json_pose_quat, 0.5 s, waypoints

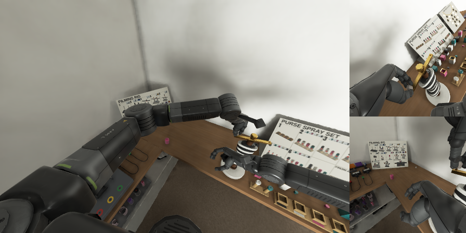R 386 -96 963, -18 55 -82, 95 32 0, 41, tips 14 19 124, 24 75 125, 6 74 125, -10 41 66, -22 40 59. L 504 -173 1072, -2 -13 -99, -79 61 -6, 7, tips 14 -34 124, 23 -56 125, 6 -57 125, -10 -43 56, -22 -42 51. Base. Head 15 42. Camera 74 19 1498, 72 20 -66, 26 -97 0
{"right": {"position": [0.386, -0.096, 0.963], "rotation": [0.244, -0.556, -0.774, -0.177], "gripper": 0.041, "thumb": [0.014, 0.019, 0.124], "index": [0.024, 0.075, 0.125], "middle": [0.006, 0.074, 0.125], "ring": [-0.010, 0.041, 0.066], "little": [-0.022, 0.040, 0.059]}, "left": {"position": [0.504, -0.173, 1.072], "rotation": [0.037, 0.439, -0.896, 0.053], "gripper": 0.007, "thumb": [0.014, -0.034, 0.124], "index": [0.023, -0.056, 0.125], "middle": [0.006, -0.057, 0.125], "ring": [-0.010, -0.043, 0.056], "little": [-0.022, -0.042, 0.051]}, "base": [0.000, 0.000, 0.000], "head": [0.264, 0.724]}

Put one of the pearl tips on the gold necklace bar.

{"right": {"position": [0.386, -0.096, 0.962], "middle": [0.006, 0.075, 0.125], "ring": [-0.010, 0.041, 0.065], "little": [-0.021, 0.039, 0.059]}, "left": {"position": [0.503, -0.173, 1.069], "gripper": 0.000, "thumb": [0.015, -0.050, 0.119], "index": [0.021, -0.047, 0.121], "middle": [0.005, -0.051, 0.122], "ring": [-0.010, -0.042, 0.056], "little": [-0.021, -0.041, 0.052]}, "head": [0.266, 0.724]}
